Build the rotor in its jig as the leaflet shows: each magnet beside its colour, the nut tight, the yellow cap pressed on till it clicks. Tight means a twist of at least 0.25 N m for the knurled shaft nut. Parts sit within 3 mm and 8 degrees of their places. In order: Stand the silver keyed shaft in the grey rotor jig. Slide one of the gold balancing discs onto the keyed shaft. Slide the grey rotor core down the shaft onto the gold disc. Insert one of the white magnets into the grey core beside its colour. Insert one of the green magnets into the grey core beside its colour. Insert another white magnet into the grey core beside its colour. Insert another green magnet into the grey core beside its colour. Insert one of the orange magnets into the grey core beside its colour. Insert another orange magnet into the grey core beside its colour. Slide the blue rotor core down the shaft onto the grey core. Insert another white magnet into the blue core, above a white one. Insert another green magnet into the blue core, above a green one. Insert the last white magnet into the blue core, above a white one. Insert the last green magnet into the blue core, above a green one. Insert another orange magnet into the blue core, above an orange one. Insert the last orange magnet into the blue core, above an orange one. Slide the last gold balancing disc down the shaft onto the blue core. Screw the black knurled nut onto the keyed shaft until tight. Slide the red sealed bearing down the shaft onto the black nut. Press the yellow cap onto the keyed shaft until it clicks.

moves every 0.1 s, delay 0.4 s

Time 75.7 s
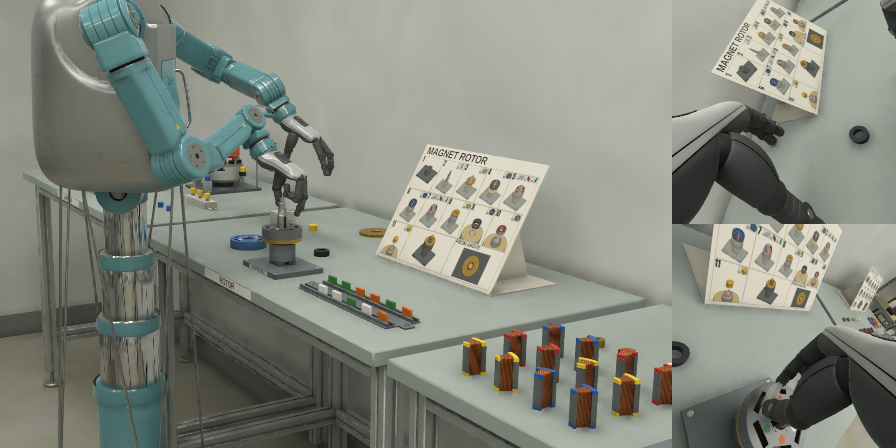C511 R475600804500600500590500456010t515529624i515565626m506545564e422565749 L483584860500600500405500532096t515512623i522395624m504394626e418521926

hold
hold
hold
hold
Rt500512497i502487496m500501499
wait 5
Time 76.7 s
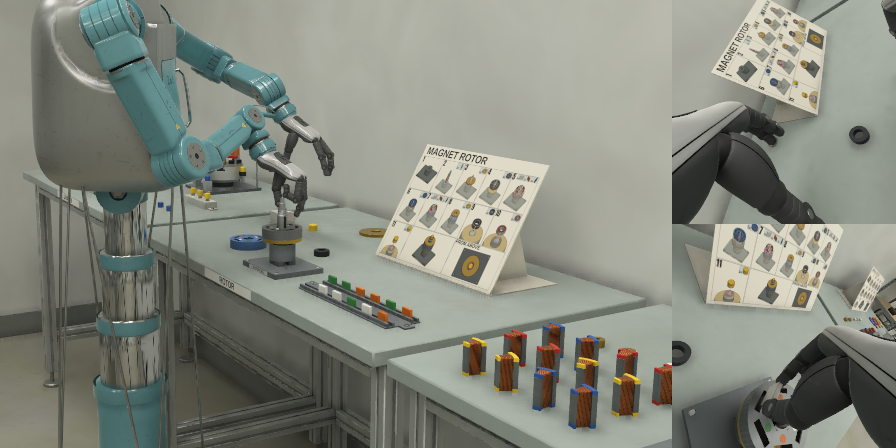C511 R475600804500600500590500456011t515529624i515565626m506545563e422565749 L483584860500600500405500532096t515512623i522395624m504394626e418521926

R499503501499499500500
R498506502498497500500
R498507502
R499508500
R500508500
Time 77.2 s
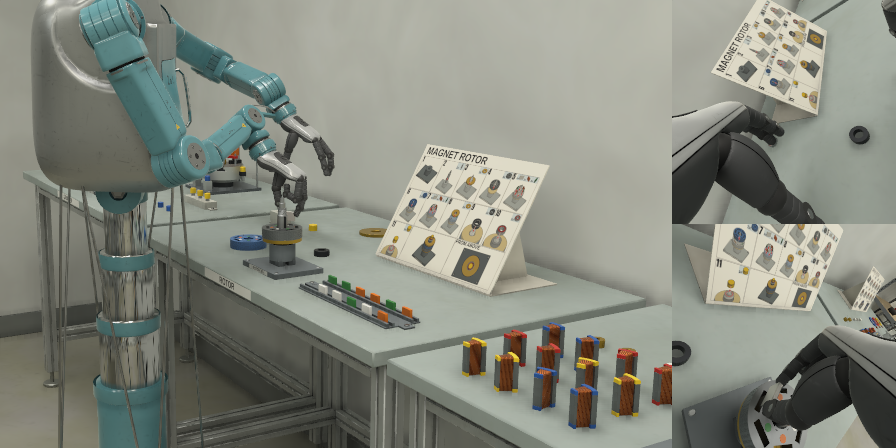C511 R475600804500600500590500457011t514529625i515565625m506546563e422565749 L483584860500600500405500532096t515512623i522395624m504394626e418521926

R500507500
hold
hold
hold
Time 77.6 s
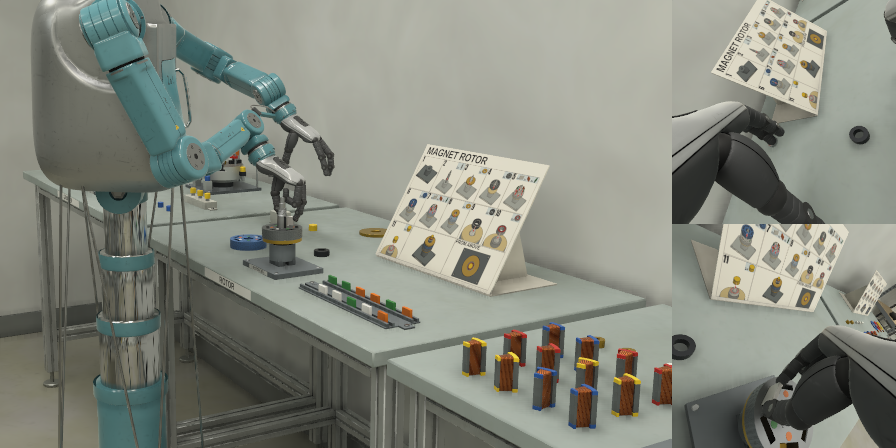C511 R475603804500600498591499459011t514529625i515565625m506546563e421565749 L483584860500600500405500532096t515512623i522395624m504394626e418521926

hold
hold
hold
hold
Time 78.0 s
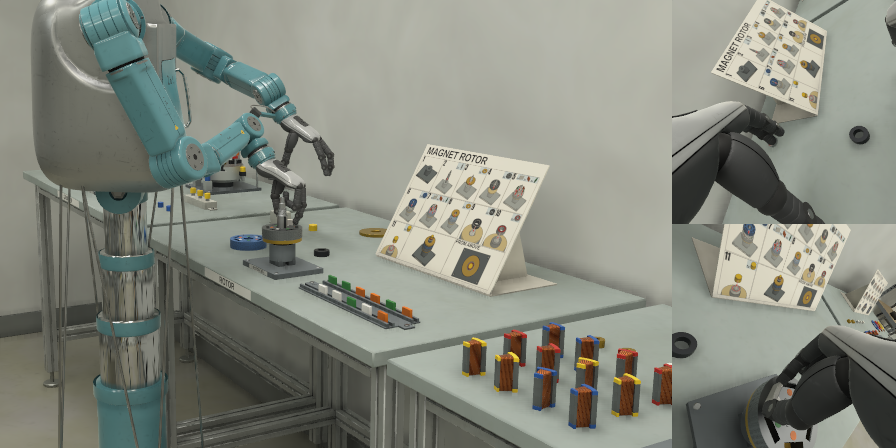C511 R475604804500600499591499459011t514529625i515565625m506546563e421565749 L483584860500600500405500532096t515512623i522395624m504394626e418521926

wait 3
R500501500t501511497i502489497
Rt501505499i501495499
R500501500t500499500i500501500
Rt500499500
Rt500498500i500501500
Rt500497500i500502500
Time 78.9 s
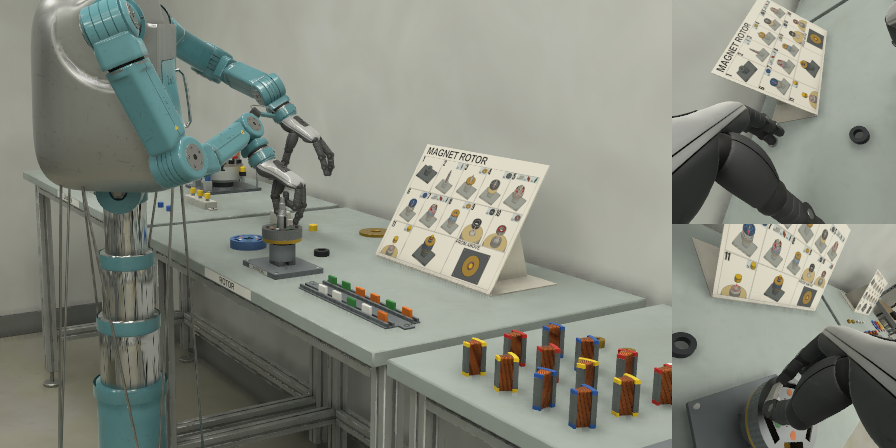C511 R475605804500600499591499459011t514529625i515565625m506546563e421565749 L483584860500600500405500532096t515512623i522395624m504394626e418521926

R500499500t500495500i500504500
R500496500t500489500i500510500m500498504
R505488500500502500500t501489500i500510500m500498507
R512482499500504500500t501493500i500507500m500498508e517491503
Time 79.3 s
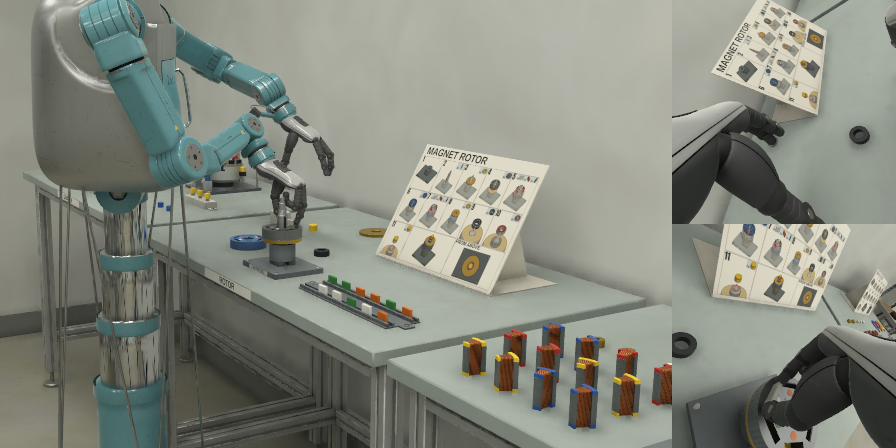C511 R475605804500600499591499459014t514527625i515567626m506546563e421565749 L483584860500600500405500532096t515512623i522395624m504394626e418521926

R529488491500510500500i500502500m500500506e529485500
R544499478500516500500m500500505e533481497
R546509463501520500500e523487492
R538515452501520500500t500501500e511494486
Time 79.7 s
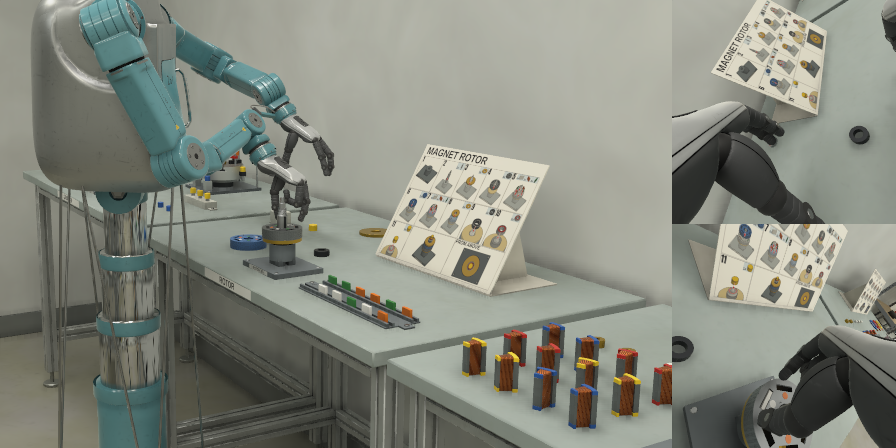C511 R476601804500600499590500457028t515517625i515576626m506543568e421565750 L483584859500600500405500532096t515512623i522395624m504394626e418521926

R527520444501519500500e503500480
R520522441500518499500e499502476
R512525440500517499500e495504475
R506525444500516499500e493504476
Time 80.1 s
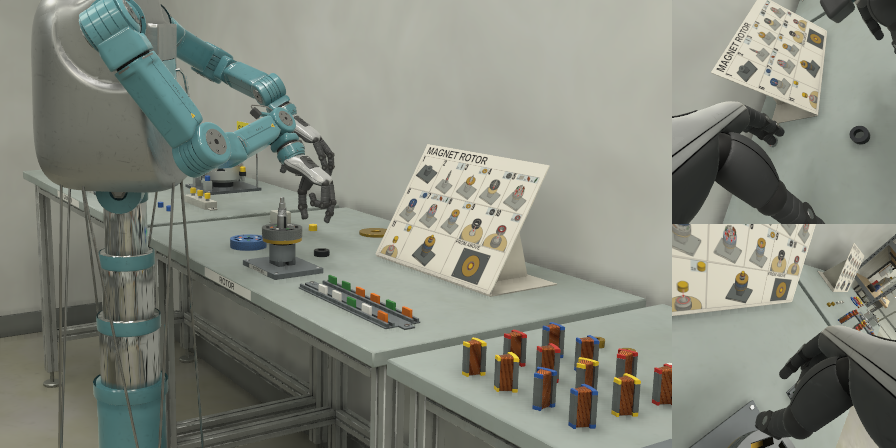C511 R494603790499600499576500435030t515516625i515577626m506543574e433558747 L483585860500600500405500532096t515512623i522395624m504394626e418521926

R502523457500512499500
R500519471500507499500
R499511486500503500500
hold
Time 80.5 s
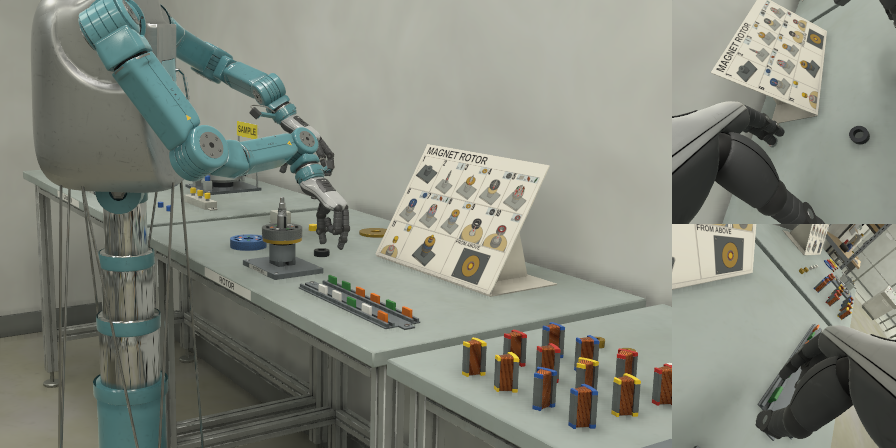C511 R500612768500600500559500419029t515516625i515577626m506543574e432559739 L483584860500600500405500532096t515512623i522395624m504394626e418521926

hold
hold
hold
hold
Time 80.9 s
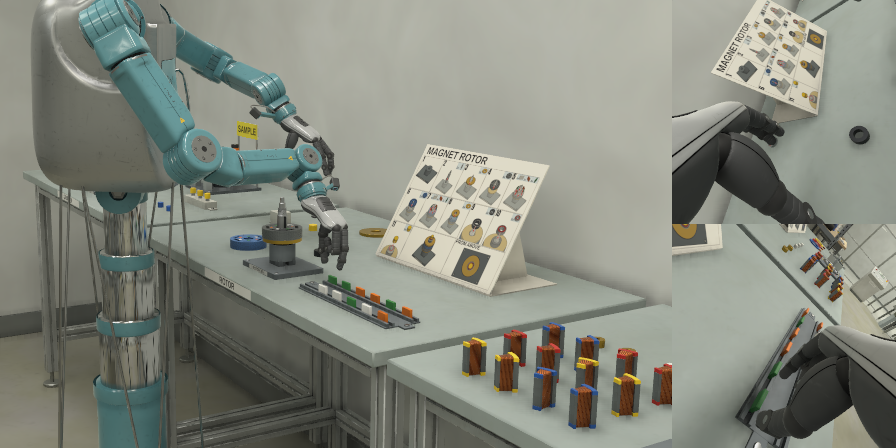C511 R500618758500600500551500414029t515516625i515577626m506543574e430560733 L483584860500600500405500532096t515512623i522395624m504394626e418521926

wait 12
R501509500t500501500i500498500
R501518500500501500500t500505500i500494500
R500519500
R500515500t500505500i500494500
R500509500t500505500i500494500
Rt500505500i500494500
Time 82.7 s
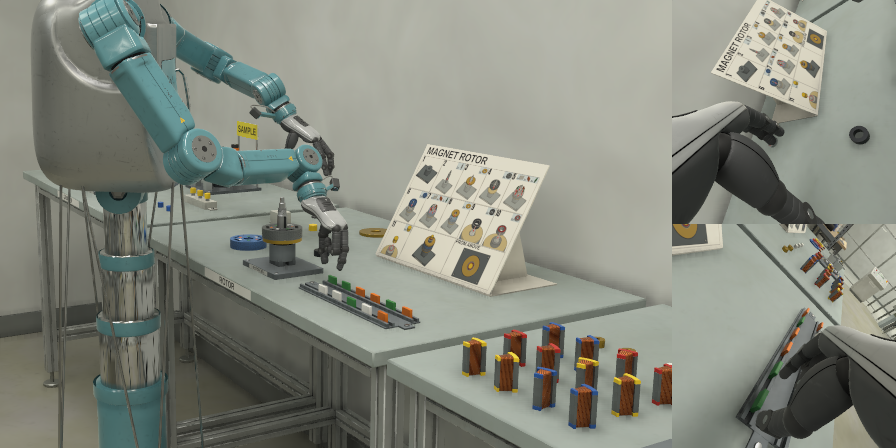C511 R500619758500600500551500414028t515517625i515577626m506543574e430560734 L483584860500600500405500532096t515512623i522395624m504394626e418521926

Rt500505500i500494500
Rt500505500i500494500
Rt499505500i500494500
Rt500502499i500497499
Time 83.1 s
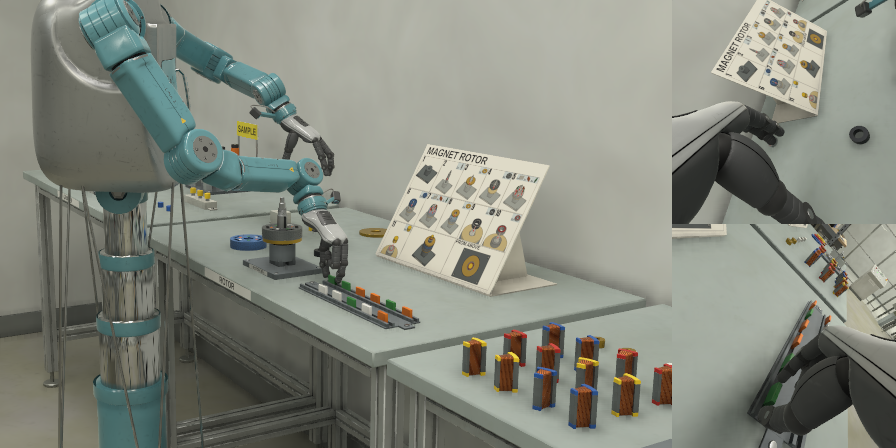C511 R500626758500600500550500414019t515522625i515570626m506543574e430560737 L483584860500600500405500532096t515512623i522395624m504394626e418521926

Rt500506498i501493498m500500499
R500499500t501510497i502489496m500500497
R500493500499499500500t501513497i502488496
R499486501500497500500m500500497
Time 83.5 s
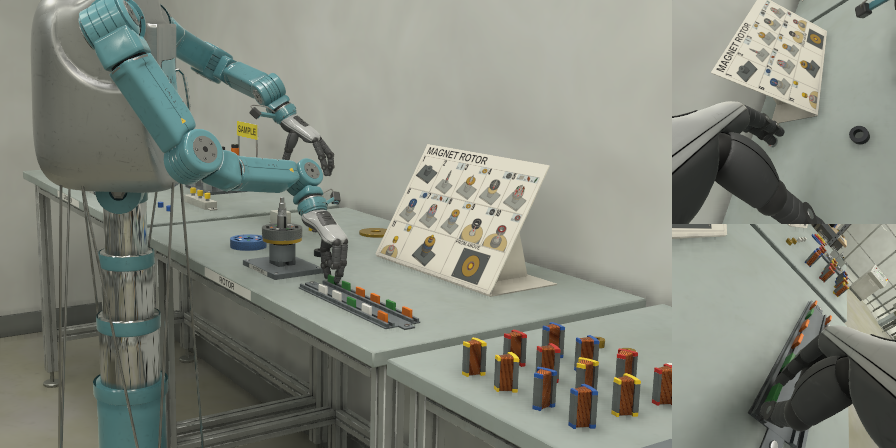C511 R500626758500600500551500414012t515527625i515565626m506543574e430560737 L483584860500600500405500532096t515512623i522395624m504394626e418521926

R494483506500489499500t501513497m500500497
R489482511500479500500m500500497
R485481517500470500500m500500497e490501471
R484480522500466500500e492498469
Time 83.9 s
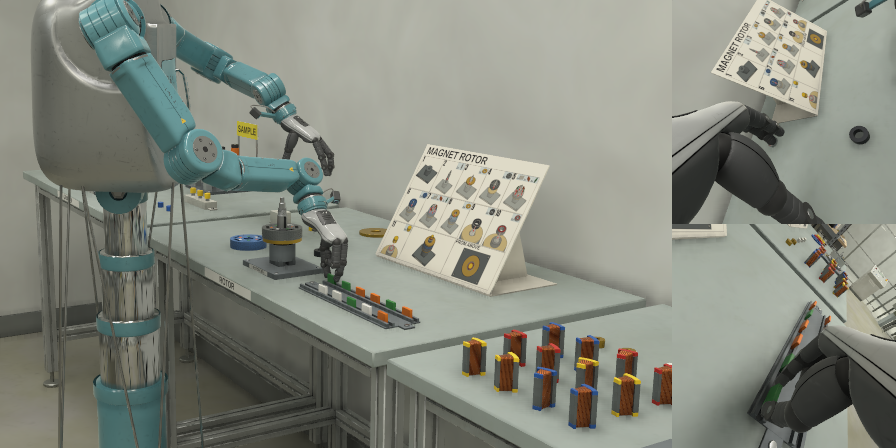C511 R500625758500600500551500414011t515527624i516563625m506543572e430560736 L483584860500600500405500532096t515512623i522395624m504394626e418521926

R483480524500464500500m500500497e495496471
R483480525500464501500e498493473
R484480525500464501500m500500497
R484480526501464501500
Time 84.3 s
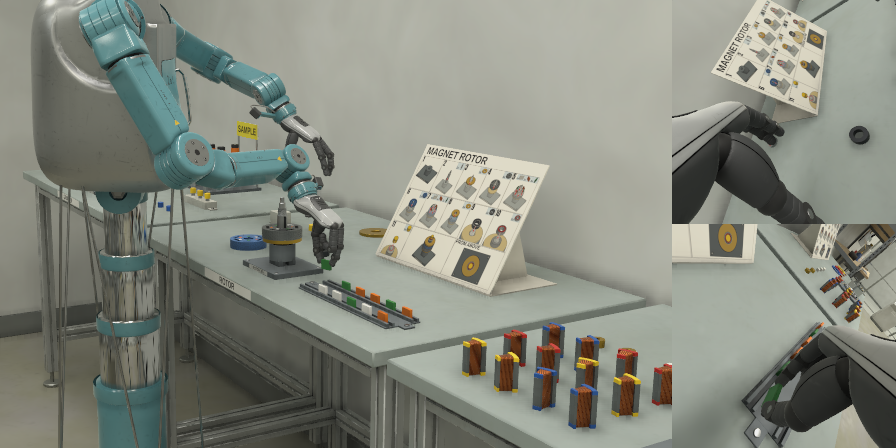C511 R496617762501600500572499431011t515527624i516563625m506544568e426561727 L483584860500600500405500533096t515512623i522395624m504394626e418521926

R484481527501464501500
R483483527501464500500m500501498
R482485527500464500500e511486486
R482488525500466500500e513485489
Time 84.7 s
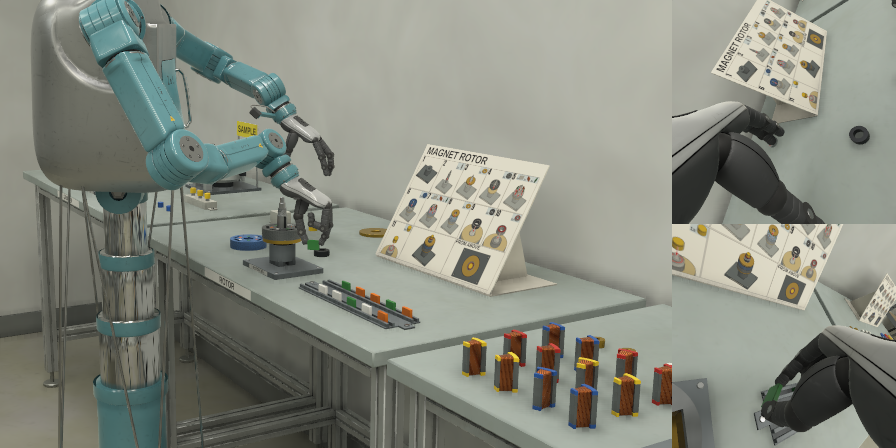C511 R489608772501600499597499476011t515527624i516563625m506544565e425559716 L483584860500600500405500532096t515512623i522395624m504394626e418521926

R485494521501472501500
R488499515501480501500
R494501507500489501500
hold
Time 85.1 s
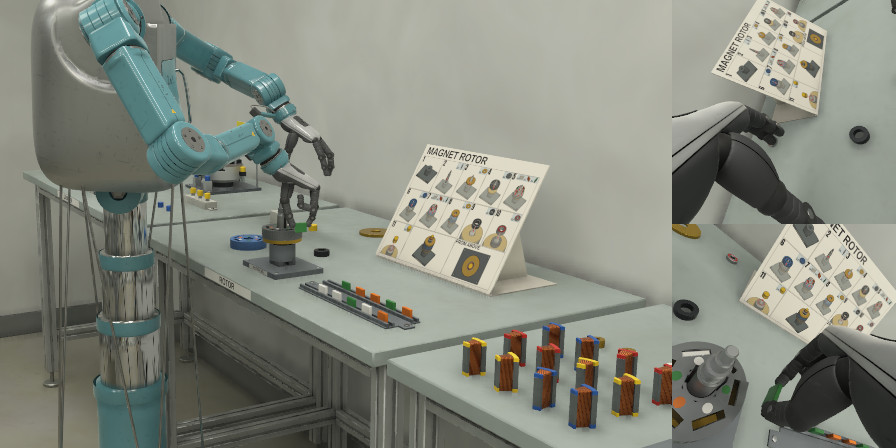C511 R482601784501600499596499528011t515527624i516563625m506544563e428554710 L483584860500600500405500532096t515512623i522395624m504394626e418521926

hold
R500500500501500500500
hold
hold
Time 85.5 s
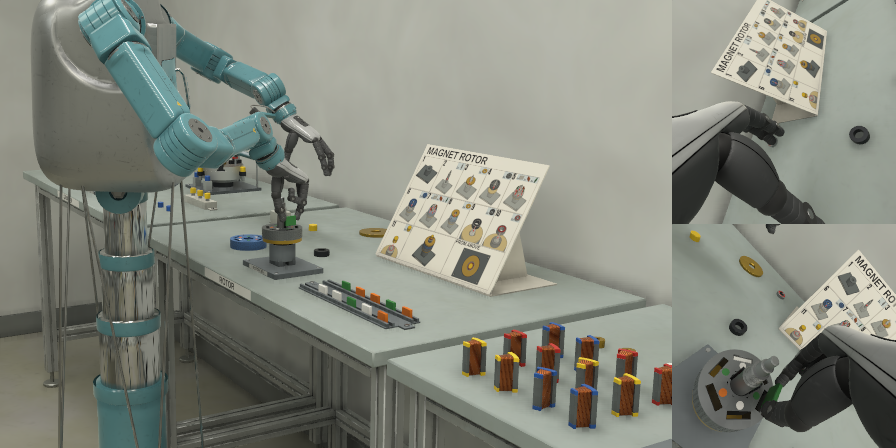C511 R476600790500600500583500556012t515527624i516563625m506545562e431551708 L483584860500600500405500532096t515512623i522395624m504394626e418521926

hold
hold
hold
Rt502513497
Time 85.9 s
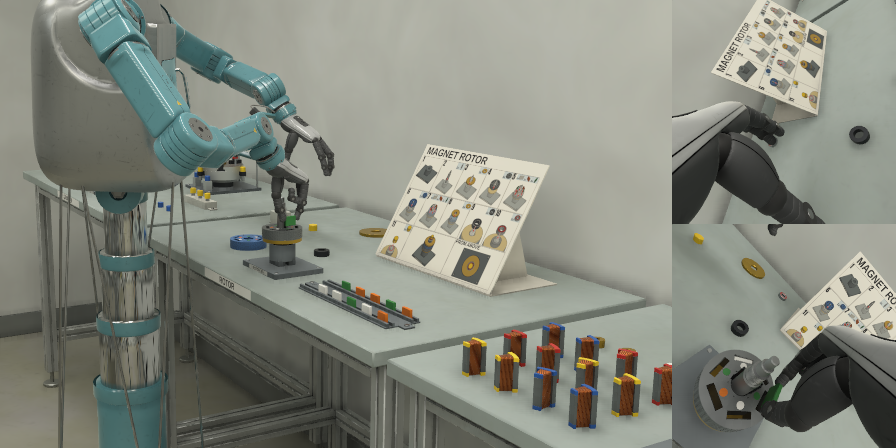C511 R476600790500600500582500557012t515527624i516563625m506545562e431551707 L483584860500600500405500532096t515512623i522395624m504394626e418521926

hold
hold
hold
hold
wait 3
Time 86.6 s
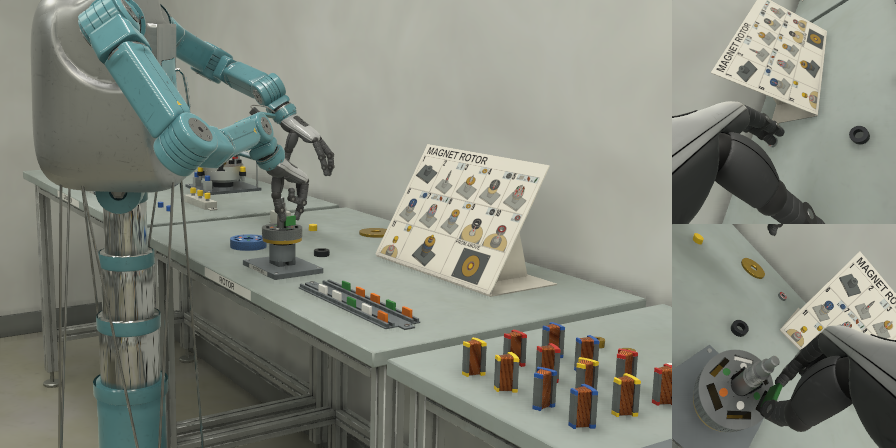C511 R476600790500600500582500557011t516527624i516563625m506545562e431551707 L483584860500600500405500532096t515512623i522395624m504394626e418521926

hold
R500505501498500499500
R499509501497499498500
R499511501
R500509500
R500506500
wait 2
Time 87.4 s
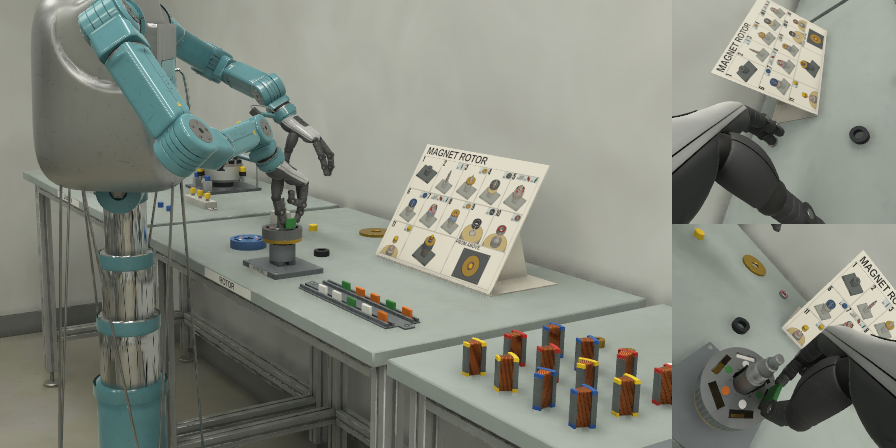C511 R476602790502600498582500557011t516527624i516563625m506545562e430552709 L483584860500600500405500532096t515512623i522395624m504394626e418521926

hold
hold
hold
hold
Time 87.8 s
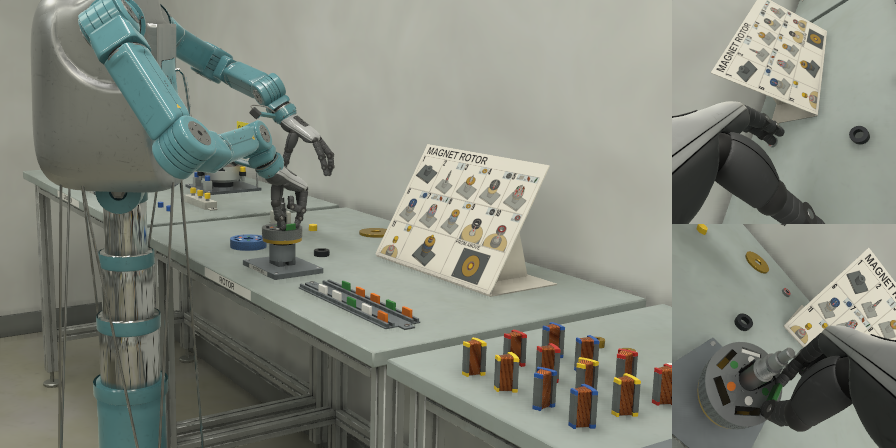C511 R476605790502600498582500558011t516527624i516563625m506545562e430552709 L483584859500600500405500532096t515512623i522395624m504394626e418521926

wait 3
Rt501508498i501493498
R500501500t500502500i500498500
Rt500499500i500501500
Rt500498500i500501500
Rt500498500i500502500
Rt500498500i500503500
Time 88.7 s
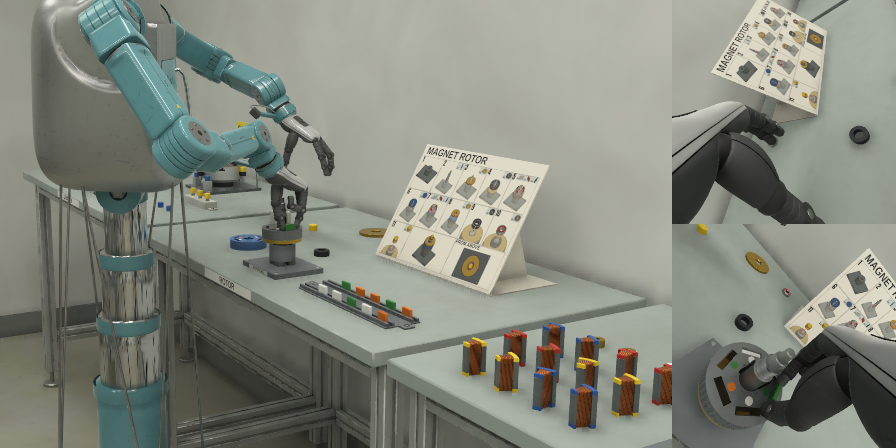C511 R476604790502600498582500558012t516527624i516564625m506545562e430552709 L483584860500600500405500532096t515512623i522395624m504394626e418521926

R500499500t500494500i500509500m500499503
R500497499500501500500t500488500i500515500m500499506
R502494496500504500500t500491500i500512500m500500507
R504493490500509500500t500496500i500505500m500500506
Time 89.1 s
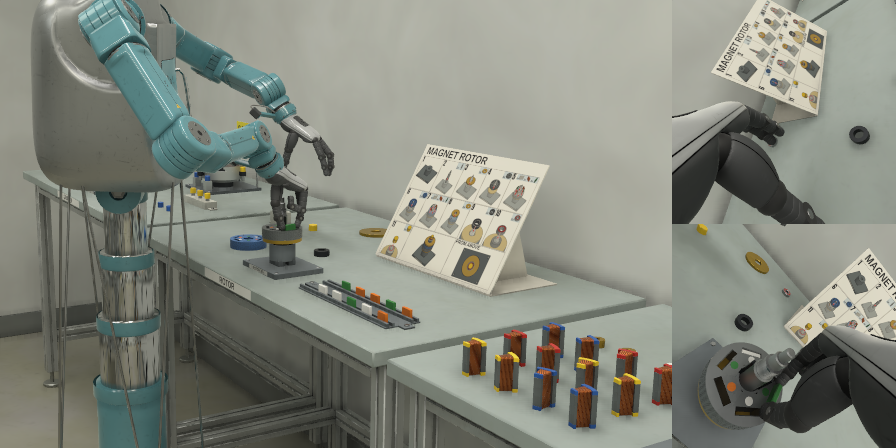C511 R476605790502600498582500558015t516525625i515565625m506545562e430552709 L483584860500600500405500532096t515512623i522395624m504394626e418521926

R508499480500519500500m500500506
R511507470501527500500i500498500
R513511464501532500500
R514512462500534500500m500500501e488508500
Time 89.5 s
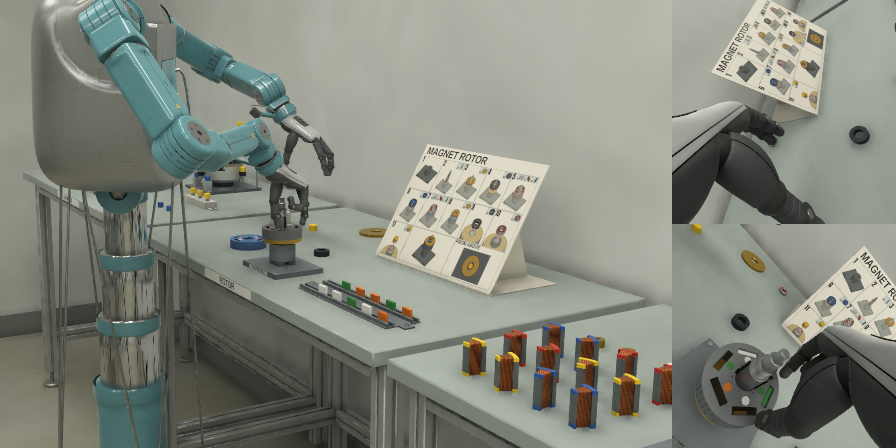C511 R477603789502600498584500554031t516515625i515579625m506544569e429552709 L483584860500600500405500532096t515512623i522395624m504394626e418521926

R514512463500534500500e491507503
R514512463500534500500e492507506
R513513463500535500500e493508508
R513513463500535500500e496507510
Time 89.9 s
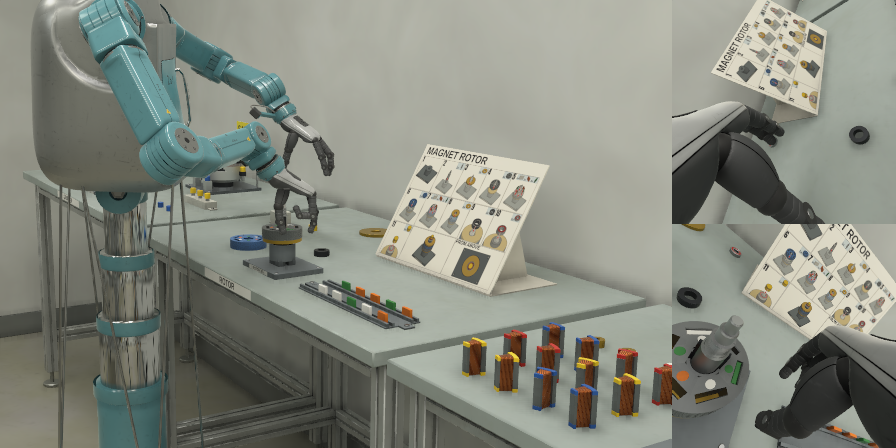C511 R482606775500600499599500511030t516516625i515577625m506543574e423556707 L483584859500600500405500532096t515512623i522395624m504394626e418521926

R514512463500534500500
R514511463500534499500
R513512464499533499500
R512511467499531500500
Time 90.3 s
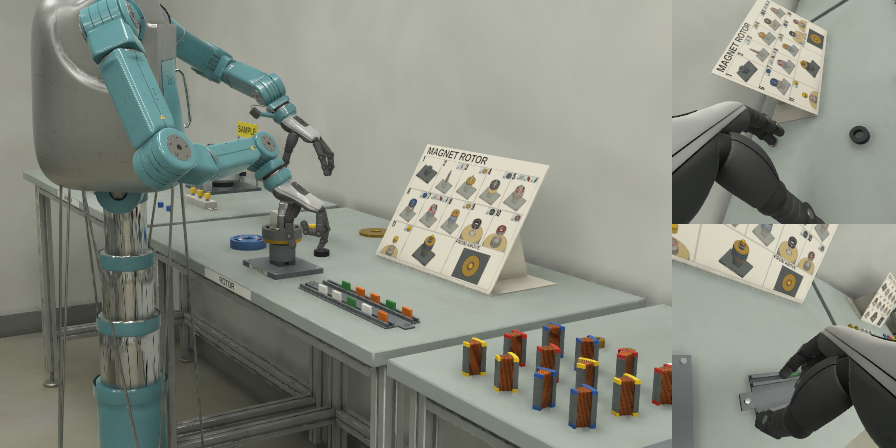C511 R487611761499600500595501468029t516516625i515577625m506543574e420558709 L483584860500600500405500532096t515512623i522395624m504394626e418521926

R510509473500525500500
R507507481500517499500
R503504490500509499500
hold
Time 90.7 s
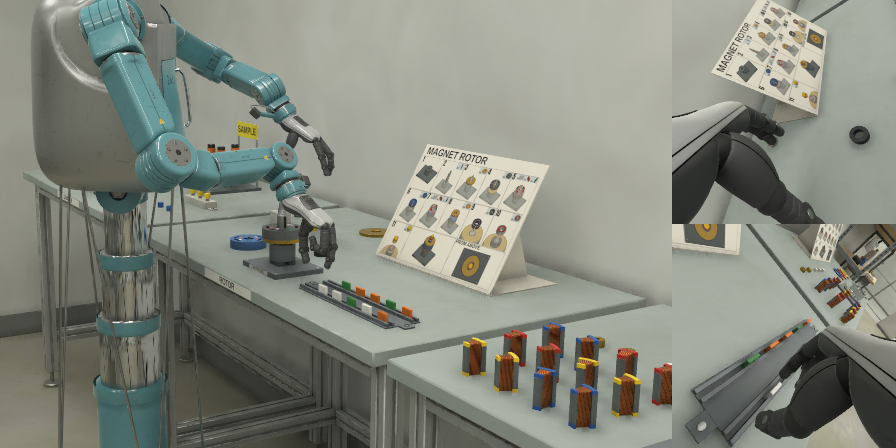C511 R492616745500600500568500427029t516516625i515577625m506543574e420560714 L483584860500600500405500532096t515512623i522395624m504394626e418521926

hold
hold
hold
hold
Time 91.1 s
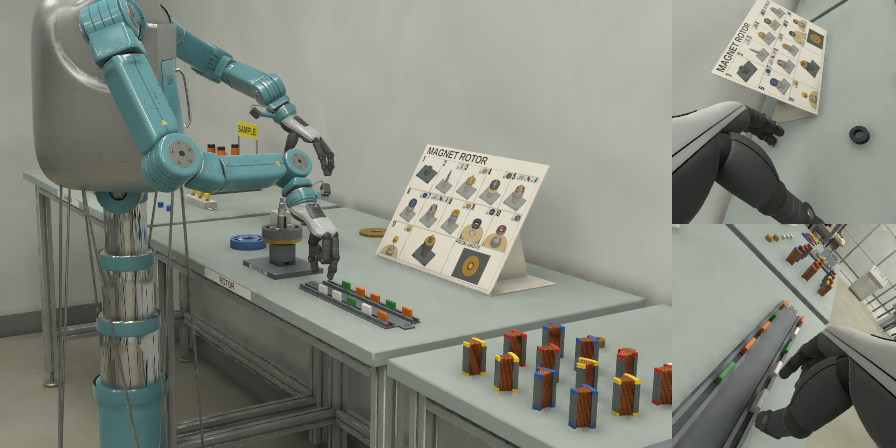C511 R495618738500600501551500414029t516516625i515577625m506543574e422561718 L483584859500600500405500532096t515512623i522395624m504394626e418521926

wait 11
R501509500499499501500t500502500i500498500
R501518500t500505500i500495500
R501519501e502501504
R500515500t499505500i499495500e502500502
R500508500t499505500i499495500
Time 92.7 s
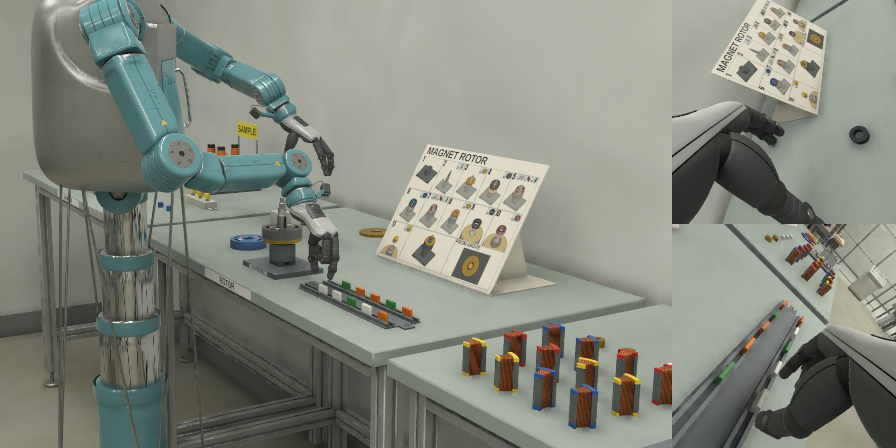C511 R495618739500600500551500414029t516516625i515577625m506543574e422561718 L483584860500600500405500532096t515512623i522395624m504394626e418521926

Rt500505500i500495500
Rt500505500i500494500
Rt500505500i500494500
Rt499505500i500494500
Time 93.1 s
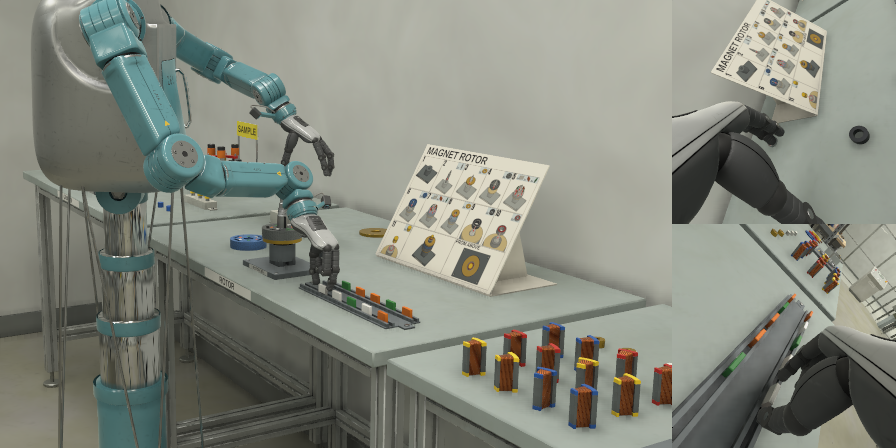C511 R495625739499600499551500414022t516520625i515572625m506543574e423561720 L483585860500600500405500532096t515512623i522395624m504394626e418521926

Rt500506500
Rt500504499i501495499
Rt501509497i502491497m500500498
Rt501512496i502487496m500500497
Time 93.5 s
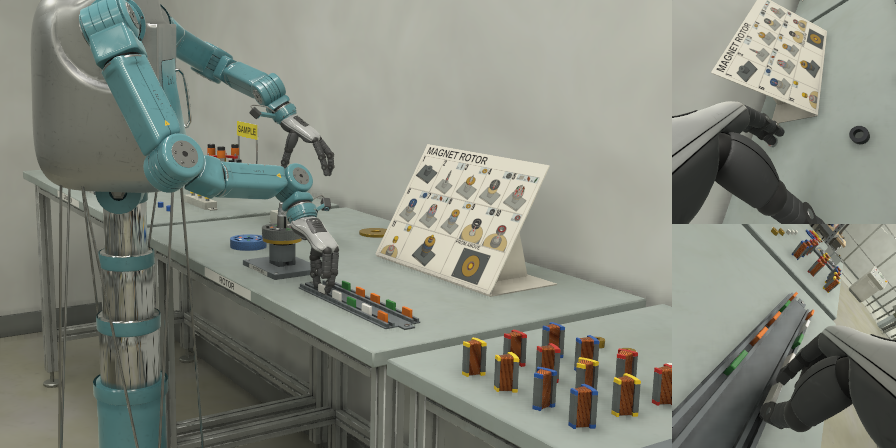C511 R495626739500600500552500414014t515526625i515566626m507543574e423561720 L483584860500600500405500532096t515512623i522395624m504394626e418521926

R500499500m500500497
R500494500t501513497m500500497
R499488502500499500500m500500497
R494484512500496500500m500500497
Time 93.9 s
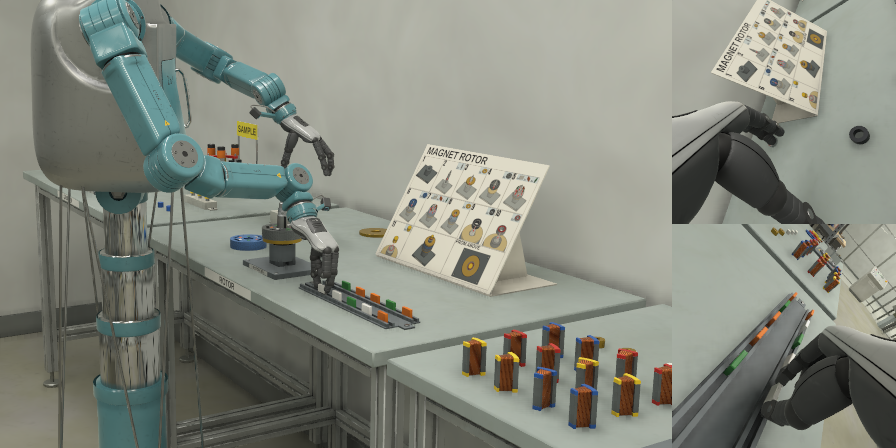C511 R495626739500600500552500414011t515527625i515564626m507543573e423561720 L483584860500600500405500532096t515512623i522395624m504394626e418521926

R487484524500493500500
R480481536500488500500m500500497
R475477543500485500500
R473474545500483500500e496503502
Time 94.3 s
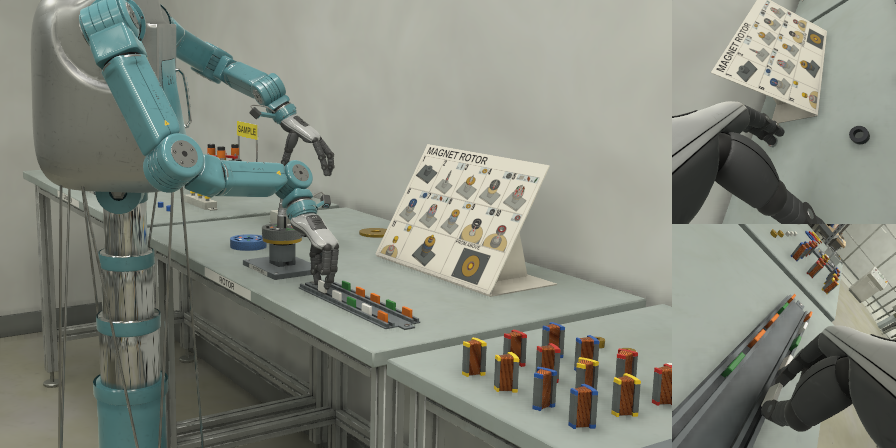C511 R495623739500600500552500415011t515528624i515564625m507544570e423561719 L483584860500600500405500532096t515512623i522395624m504394626e418521926

R473474545500482501500m500500497e499502504
R473474546500482501500e501502508
R474475547500482501500
R476479548500484500500t502513497m500501499
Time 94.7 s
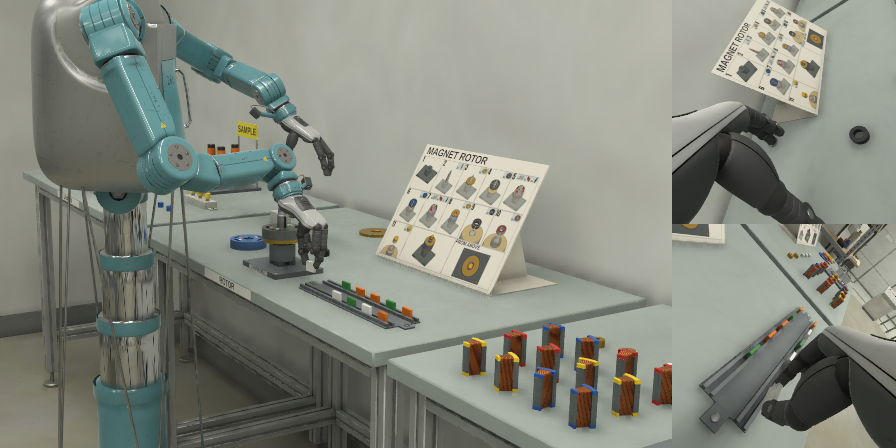C511 R487615753500600500565499424011t515528624i515564625m507544566e419563720 L483584860500600500405500532096t515512623i522395624m504394626e418521926

R478484546501486500500
R483492537501490500500
R489498526500494501500
R495501514500497501500
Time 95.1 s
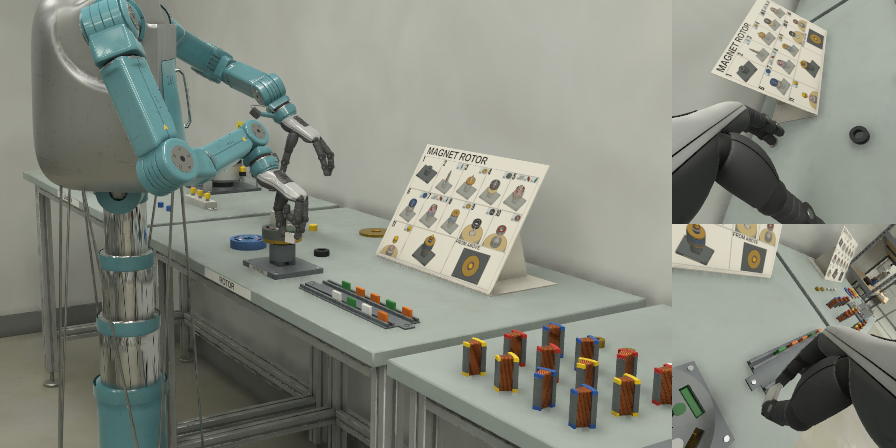C511 R476604772500600499582500443011t515528624i515564625m507544563e419564723 L483584859500600500405500532096t515512623i522395624m504394626e418521926

hold
hold
hold
hold
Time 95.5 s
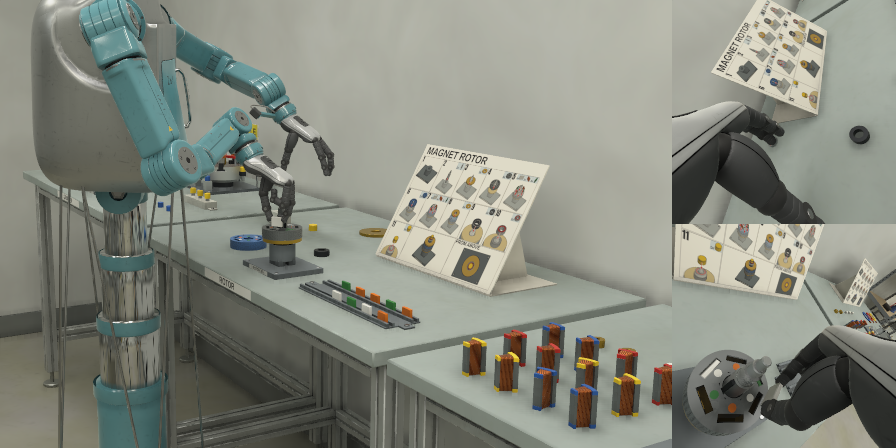C511 R469600788500600500590500457011t516528625i515564625m507545563e420565732 L483584860500600500405500532096t515512623i522395624m504394626e418521926

hold
hold
hold
hold
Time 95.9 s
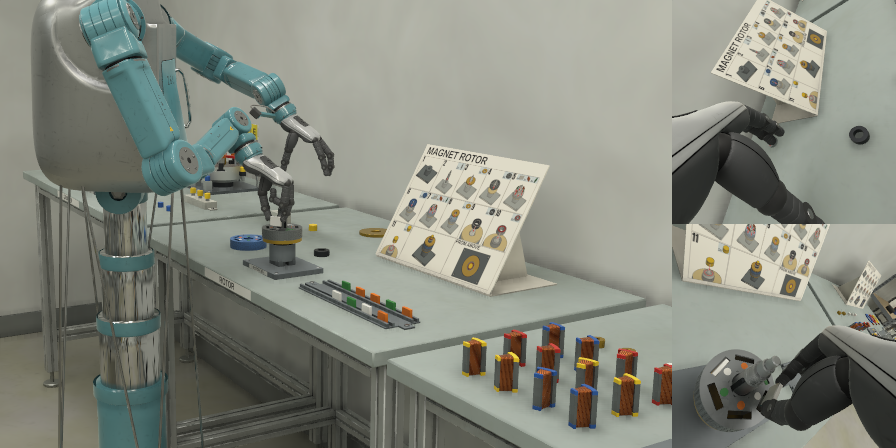C511 R468600789500600500591500458011t516528625i515564625m507545563e420565733 L483584860500600500405500532096t515512623i522395624m504394626e418521926

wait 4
R500504500499498500500
R499508500498497500500e502498496
R499510499
R499509499
R499507500500499501500
hold
R500500500500500500500
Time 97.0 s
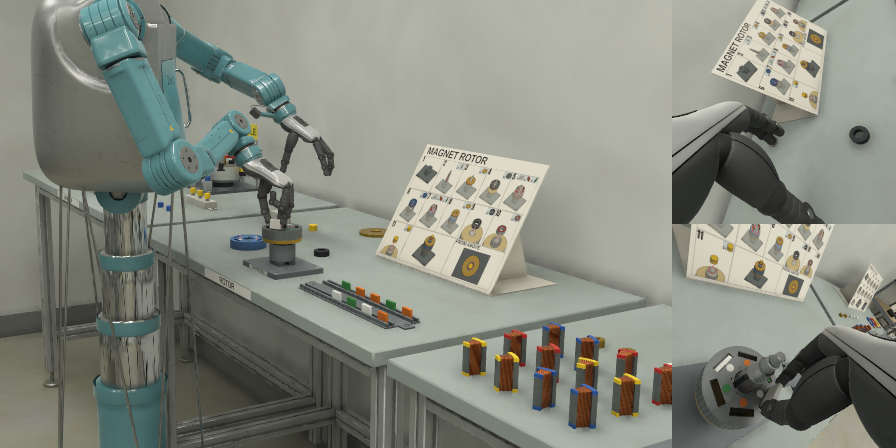C511 R468603789500600498592499460011t516528625i515564625m507545563e420565732 L483584860500600500405500532096t515512623i522395624m504394626e418521926

Rt500513496i502487496
hold
hold
hold
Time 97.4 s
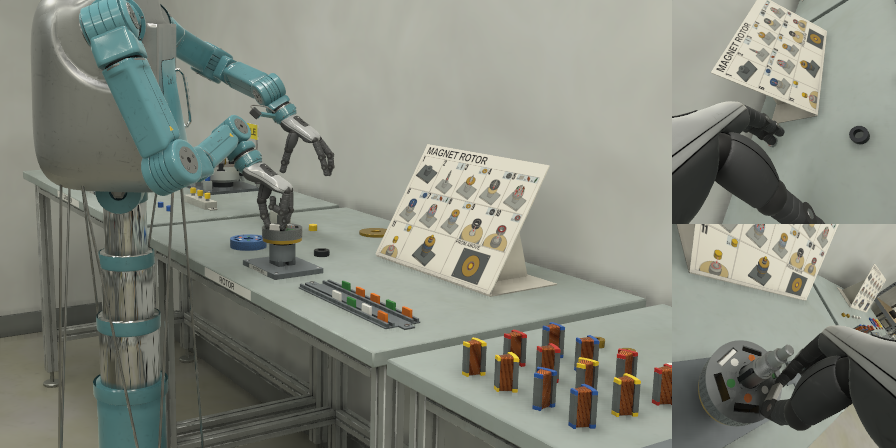C511 R468604789499600498592500461011t516528625i515564625m507545563e420565731 L483584860500600500405500532096t515512623i522395624m504394626e418521926

hold
hold
hold
hold
hold
